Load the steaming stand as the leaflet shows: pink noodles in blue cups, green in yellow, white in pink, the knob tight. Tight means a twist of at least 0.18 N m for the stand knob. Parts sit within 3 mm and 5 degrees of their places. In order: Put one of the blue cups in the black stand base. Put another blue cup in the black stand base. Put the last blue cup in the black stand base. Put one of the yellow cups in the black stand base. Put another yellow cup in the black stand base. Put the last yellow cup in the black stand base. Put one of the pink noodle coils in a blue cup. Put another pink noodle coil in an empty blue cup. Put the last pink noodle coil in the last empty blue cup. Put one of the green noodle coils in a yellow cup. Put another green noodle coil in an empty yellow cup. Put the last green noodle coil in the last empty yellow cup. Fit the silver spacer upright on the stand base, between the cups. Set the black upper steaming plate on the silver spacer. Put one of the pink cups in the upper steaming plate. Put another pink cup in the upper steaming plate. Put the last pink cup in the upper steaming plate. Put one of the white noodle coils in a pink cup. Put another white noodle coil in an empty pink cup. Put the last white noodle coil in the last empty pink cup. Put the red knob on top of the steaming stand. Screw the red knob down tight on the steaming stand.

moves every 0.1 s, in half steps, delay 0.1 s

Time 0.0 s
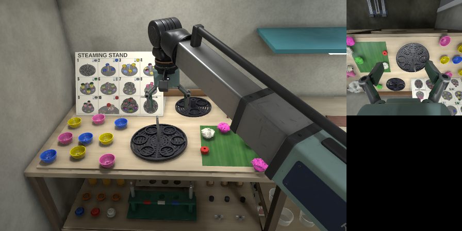C533 R492601413499600500400499503096e505550392

hold
R508502499
R522502497500500500477
R550506494
R584508491
R616510488
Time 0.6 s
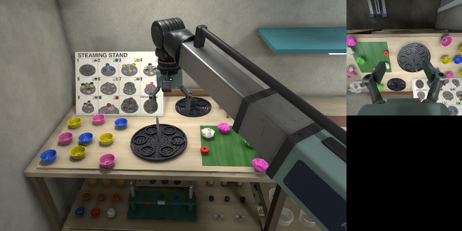C533 R495601413499600500400499503078e508550391

R640510486
R653510484
R659510483
R661512483
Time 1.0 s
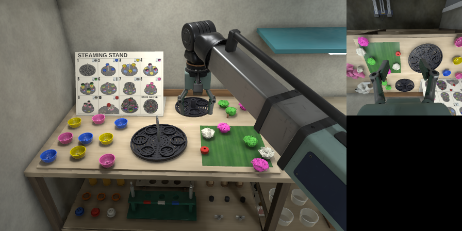C533 R517603411499600500400499503073e527552388

R663516483
R659520483
R651520483
R631520486
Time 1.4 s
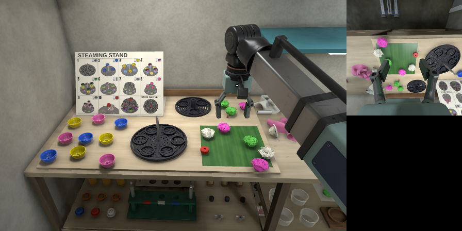C533 R544606408499600500400499503073e551555384

R611520487
R582520491
R552520494
R528514498
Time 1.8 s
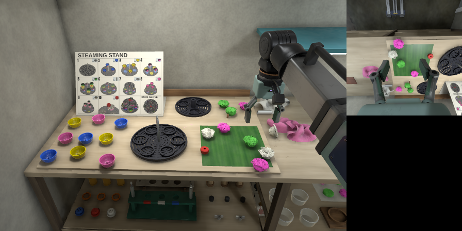C533 R565609406499600500400499503073e568558381

hold
hold
hold
hold
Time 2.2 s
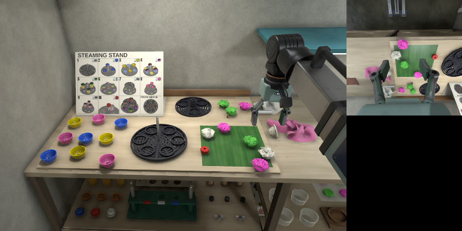C533 R568611406499600500400499503073e571559381

B500500502
B502500508
B503500517
B505500526
B507500535
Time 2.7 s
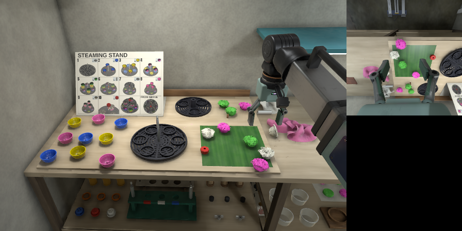C533 R564611406499600500400499500073e568559381

B509499543
B510499550
B511499556
B512497562
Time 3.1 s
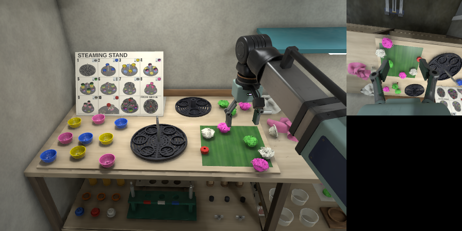C533 R545611406499600500401499488073e552559382

B514496568
B516496573
R498502500 B516495577
B516494580
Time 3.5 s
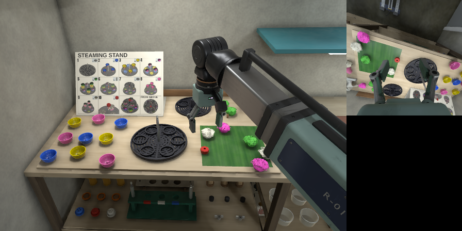C533 R516611401500600500405500469073e527559379

B517493582
B517491584
B516490584
B515489583
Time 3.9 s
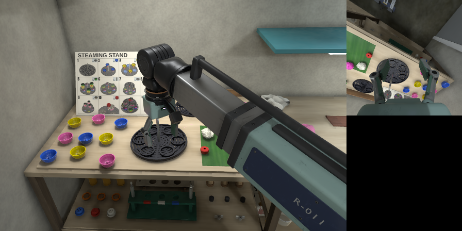C533 R483611387500600500415500447073e499559369

B514489581
B513489579
B511488576
B509488572
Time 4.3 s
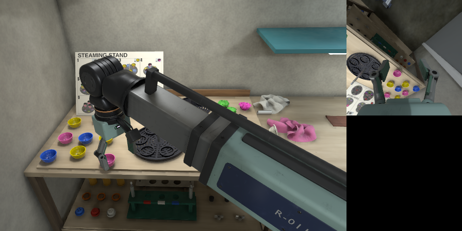C533 R457611367500600500431500428073e477559352

B508489566
B507490560
B506491554
B505492547
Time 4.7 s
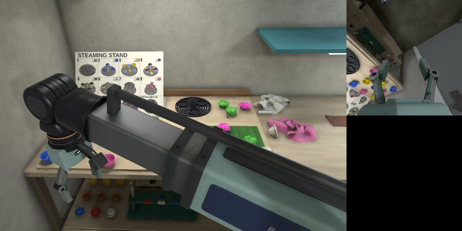C533 R442611345500600500447500415073e464559335

B504493540
B502494532
B501496523
B501498514
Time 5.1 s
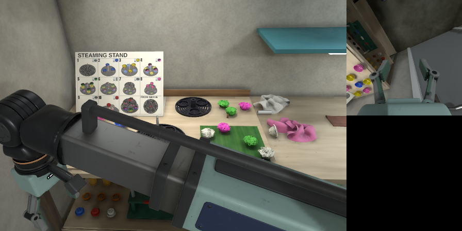C533 R435611330500600500458500409073e458559323

hold
hold
hold
hold
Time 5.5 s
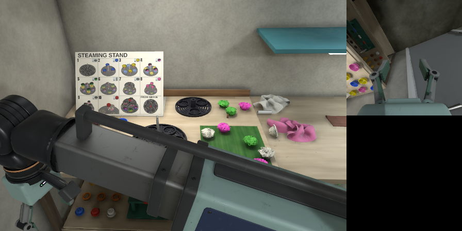C533 R434611327500600500460500408073e457559320

hold
R496504513
R492508530
R483516561
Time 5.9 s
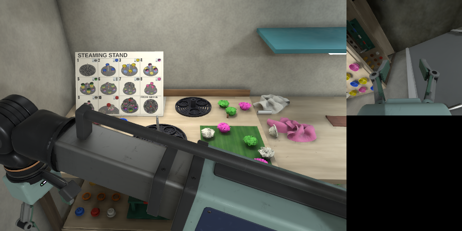C533 R433611328500600499460499408073e457560321

R478522592
R471530624500502500500
R468538645500504500500
R463540653500506500500
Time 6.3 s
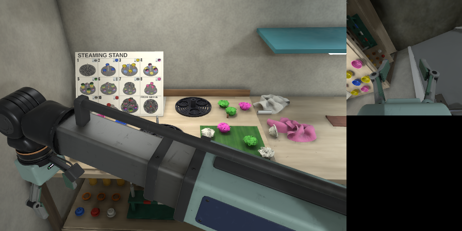C533 R429615344500600499459499409073e453562332

R462542658502508500500
R462544660502510500500
R464544661502510500500
R466546659500512500500
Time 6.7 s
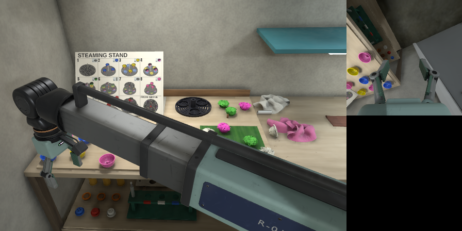C533 R423622370500600499455499411073e446568355

R466544657500512500500
R466544657502512502500
R466542657502512502500
R468542657502512500500
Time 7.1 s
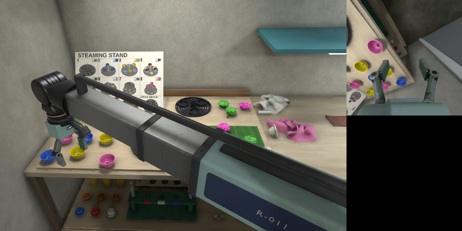C533 R417630397500600499449499414073e438574380

R468544657500512500500
R466546657500512500500
R465548655500512500500
R466548645502512500500
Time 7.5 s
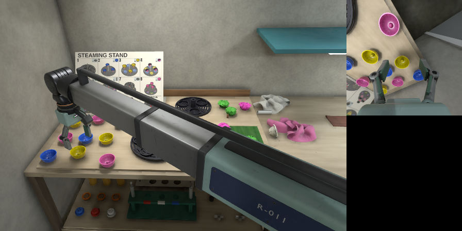C533 R411637423500600498443499418073e431581405

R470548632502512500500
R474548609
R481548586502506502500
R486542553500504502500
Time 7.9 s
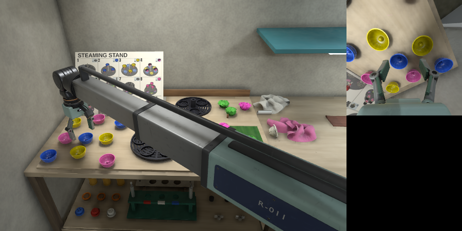C533 R406646445500600499438499421073e425588427

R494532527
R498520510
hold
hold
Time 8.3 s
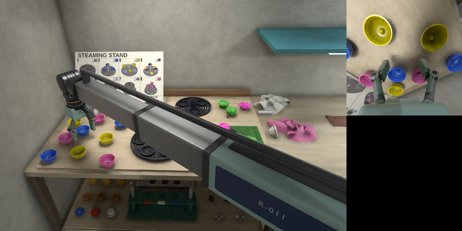C533 R404651450499600499437499422073e423593433

hold
R500492502502498500500
R497486507500492500500
R492482515500478500500
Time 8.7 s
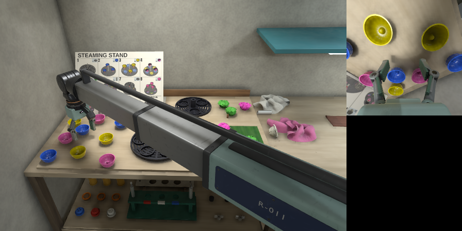C533 R404651451499600499437499422073e423593433

R486484526500464498500
R478488540500446500500
R471492549500434500500
R472498551500432500500
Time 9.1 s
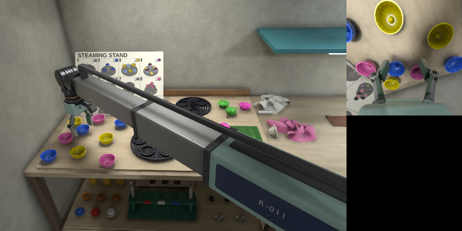C533 R402648455500600499457499410073e421591437

R475502546500436500500
R482506537502446500500
R487510530502456500500
R491514520500472500500
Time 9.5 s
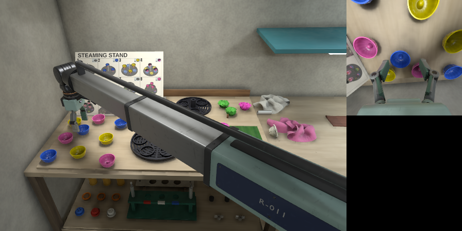C533 R398648463500600499492499400073e416591445

R496516513500484500500
R499512506
hold
hold
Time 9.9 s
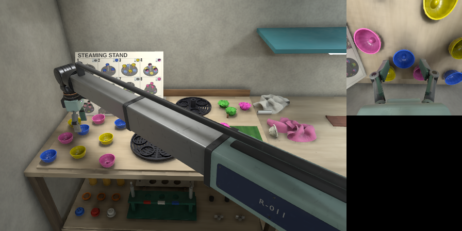C533 R397651465500600499502499400073e415593447

hold
R502506500
R502510500
R502516500
R502520500
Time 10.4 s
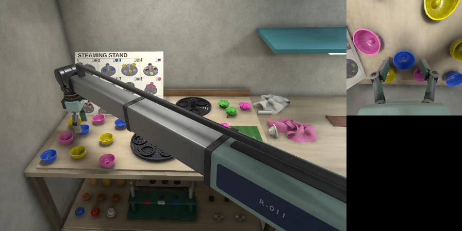C533 R397652465500600499502499400073e415594447

R502522500
R502520502
R500516500
R500512500500500500476
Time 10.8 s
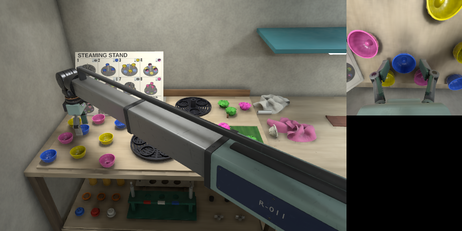C533 R397655465500600499501499400073e415597447

hold
hold
hold
hold
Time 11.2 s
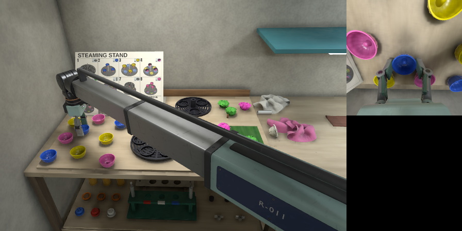C533 R397656465500600499501499400054e415598447

hold
R500500500
R502490500
R508478501
R528462500
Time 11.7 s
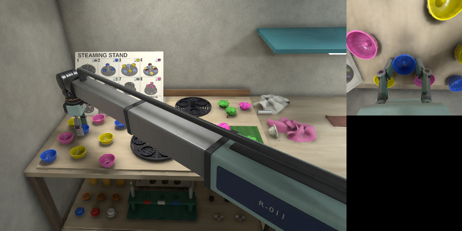C533 R398656465500600499501499400052e415598447

R557454499
R593456498500502500500
R621462495
R640472492500502500500
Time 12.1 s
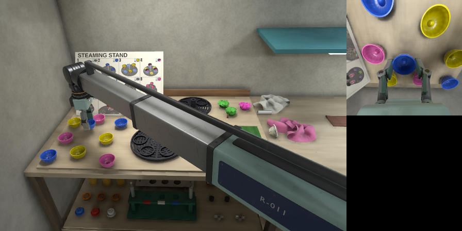C533 R408648465500600499501499400052e423592447

R651478493500502500500
R655484494500502500500
R655490494
R655494494500502498500
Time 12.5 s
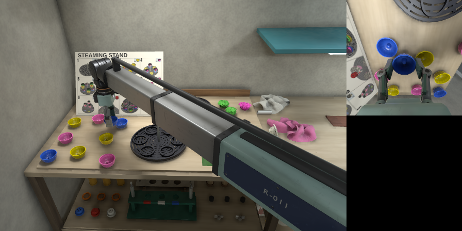C533 R433645464500600500500500400052e446588445

R651498493500504498500
R645502494
R631508496
R607518496500502500500
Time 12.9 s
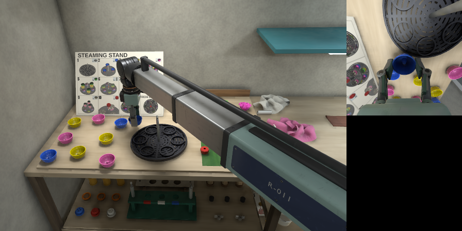C533 R459645463500600499498499400052e470588442

R580526496
R550530496
R526528498
R510520500
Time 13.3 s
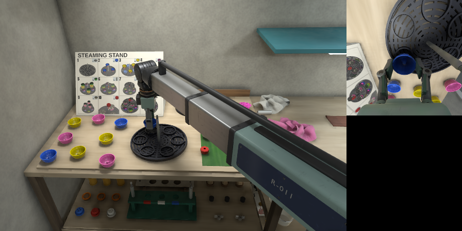C533 R472649462500600499497499400052e484591441

hold
hold
hold
R498506500
R496512501
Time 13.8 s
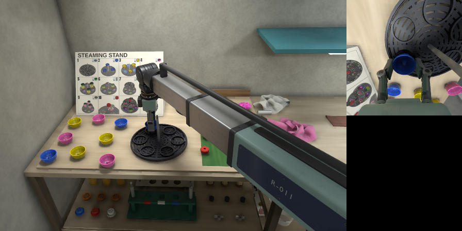C533 R472651462500600500497500400052e485593441

R494518501
R496518501
R498514500
R500510500
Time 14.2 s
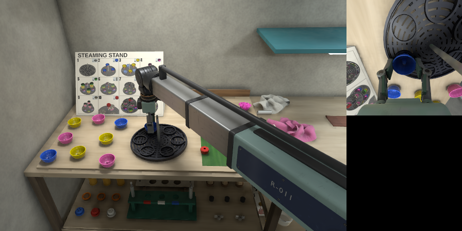C533 R472653463500600499497499400052e485595441

R500506500
R500504500500500500515
hold
hold
hold
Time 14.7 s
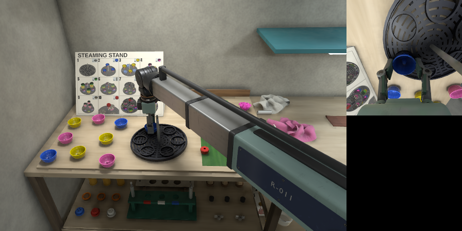C533 R472654463500600500497500400053e485596441

hold
hold
hold
R500490498
R498476498
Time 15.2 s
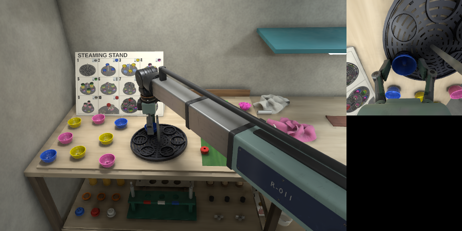C533 R472654463500600500497500400068e485596441

R490454504
R475440510500502500505
R447440522500506500500
R420452533500508500500
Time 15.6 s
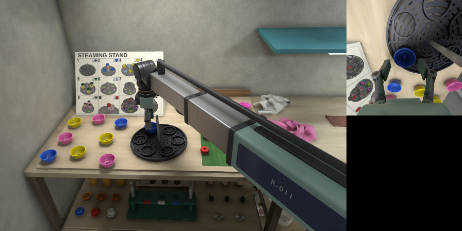C533 R469647463500600500497500400068e483591442

R393474541500512500500
R379492543500512500500
R381512543500514500500
R392524537500512500500
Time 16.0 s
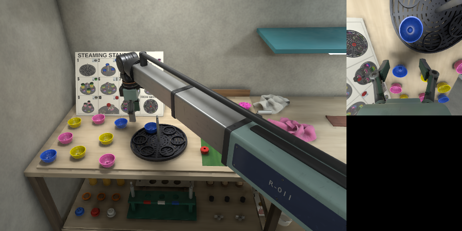C533 R452642470500600500490500400073e469586448

R418534531500510500500
R441540521
R468536513500504500500
R487530506
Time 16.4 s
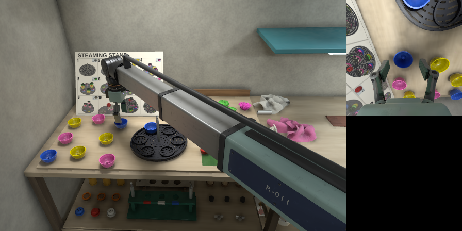C533 R438648475501600499485499401073e454590454

R496518503
hold
hold
hold
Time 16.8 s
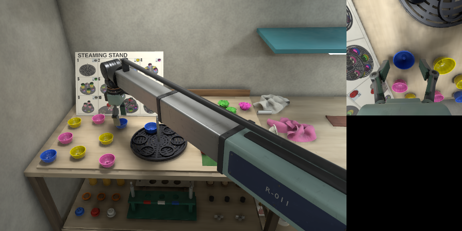C533 R437651475501600499484500401073e452593455

R500504500
R500510500
R500516502
R498520502
R500522502
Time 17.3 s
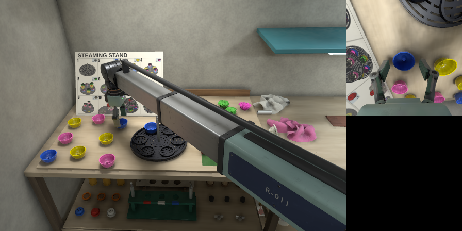C533 R437653475500600499484500401073e452595455

R500522500
R500518500
R500512498500500502476
hold
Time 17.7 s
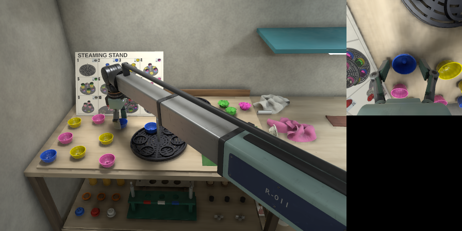C533 R437656476500600499484499401073e452598455

hold
R500502500
hold
hold
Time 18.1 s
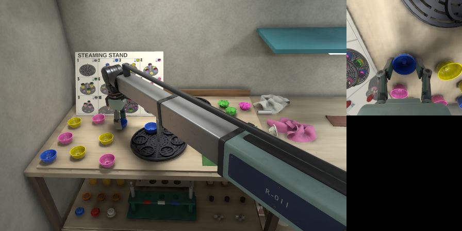C533 R437656475500600500484500401053e452598455

R500500500
R500492500
R503480495
R513462482
R528450461
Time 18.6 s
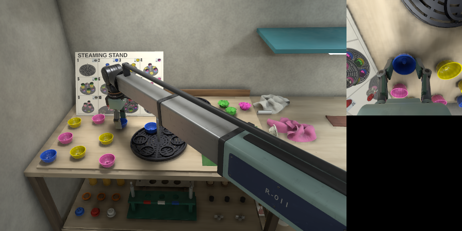C533 R437655475500600499484499401052e452597455

R546450434500502500500
R565458411
R576468391500504498500
R583476382
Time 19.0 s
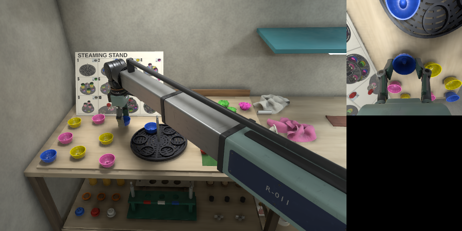C533 R444647466500600500484500401052e459590446

R583486380500504500500
R581494382
R576504389498504500500
R567510400
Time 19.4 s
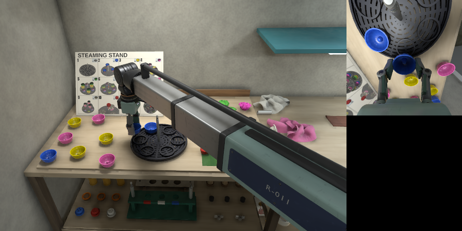C533 R458644446500600500482500402052e473588426

R554520421
R541528441
R525530466
R512528484
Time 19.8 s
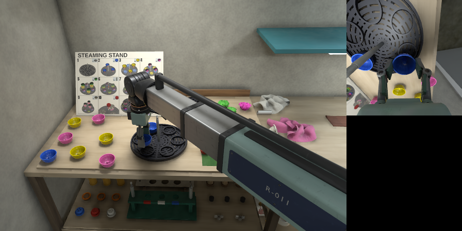C533 R468647431500600499480499402052e483590412

R503518495
hold
hold
hold
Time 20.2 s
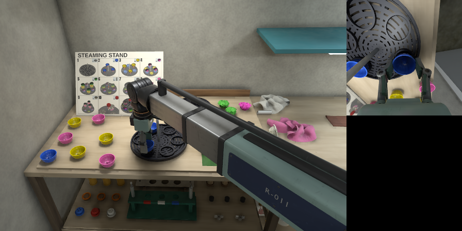C533 R470651429500600499480499402052e485593410

R500506500
R500512500
R500516502
R500516502
R500512500
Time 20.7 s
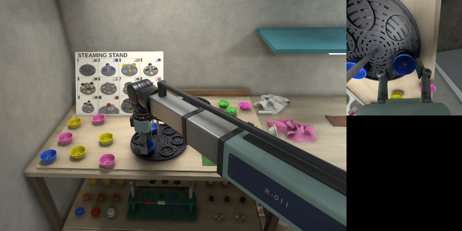C533 R470652430500600499480499402052e485594410

R500510500
hold
R500502500500500500515
hold
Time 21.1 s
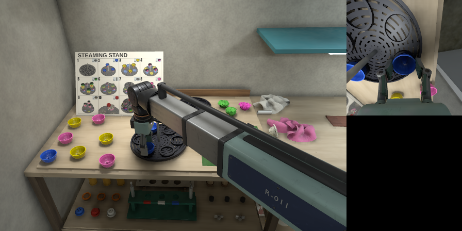C533 R470654430500600499480499402052e485596410

hold
hold
R500498500
R498488498
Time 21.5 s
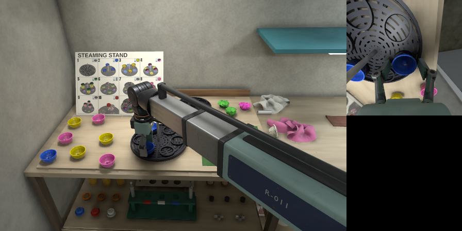C533 R470654430500600499480499402067e485596410

R492474499500500500506
R473458498
R449448500500500502500
R410450496501500504500
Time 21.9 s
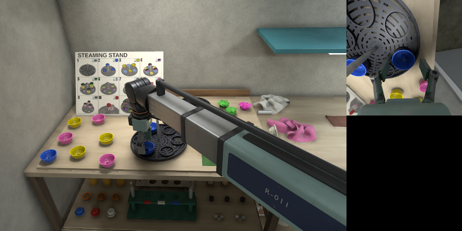C533 R467649429500600499480499402073e483593410

R379458490501498506500
R352470489501498506500
R340478488503498508500
R337486491501498508500
